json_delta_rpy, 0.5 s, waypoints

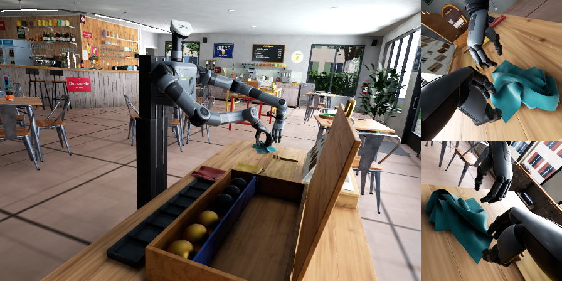R 575 179 58, 0 0 -100, 85 53 0, 32, tips 16 23 123, 26 70 125, 6 71 124, -15 71 121. L 629 317 64, -1 0 -100, -7 100 0, 33, tips 17 -22 124, 26 -71 125, 6 -71 125, -15 -72 121. Base. Camera 848 -1445 495, -34 90 -26, 93 37 6

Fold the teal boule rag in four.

{"right": {"position": {"x": -0.6, "y": -2.6, "z": -42.9}, "rotation": {"roll": 0.0, "pitch": 0.0, "yaw": -1.3}, "grip": 0.32, "thumb": {"thumb_x": 0.1, "thumb_y": -0.3, "thumb_z": 0.0}, "index": {"index_x": -0.2, "index_y": -0.8, "index_z": 0.0}, "middle": {"middle_x": 0.0, "middle_y": 0.1, "middle_z": 0.0}, "ring": {"ring_x": 0.2, "ring_y": -0.8, "ring_z": -0.1}}, "left": {"position": {"x": 7.0, "y": -3.9, "z": -46.6}, "rotation": {"roll": 0.5, "pitch": -0.3, "yaw": 4.5}, "thumb": {"thumb_x": -0.2, "thumb_y": 0.5, "thumb_z": 0.0}, "index": {"index_x": 0.1, "index_y": 0.1, "index_z": 0.0}, "middle": {"middle_x": 0.0, "middle_y": 0.1, "middle_z": 0.0}, "ring": {"ring_x": -0.2, "ring_y": -0.8, "ring_z": 0.1}}, "base": {"forward": 0.1, "left": 0.0, "turn_left": 0.0}}
